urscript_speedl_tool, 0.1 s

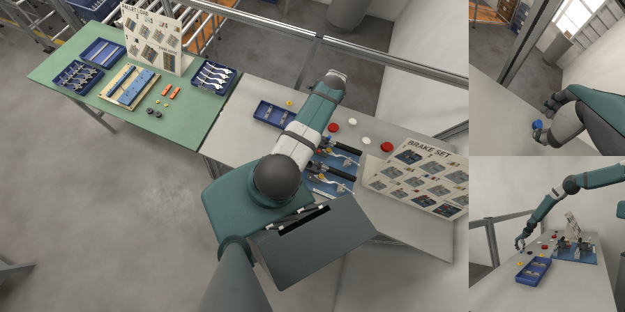R 501 900 737, 0 100 0, 56 0 83, 32, tips 15 24 124, 23 71 126, 6 71 125. Base. Head -25 68. Camera 934, 0 93 37, 100 0 0

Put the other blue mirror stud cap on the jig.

speedl(in_tool([0.000, 0.001, 0.043, 0.00, 0.00, 0.00]), a=5)
rq_move(170)
set_thumb([0.000, 0.000, 0.000])
set_index([0.000, 0.000, 0.000])
set_middle([0.000, 0.000, 0.000])
set_base([0.000, 0.000, 0.00])
set_head([0.00, 0.00])
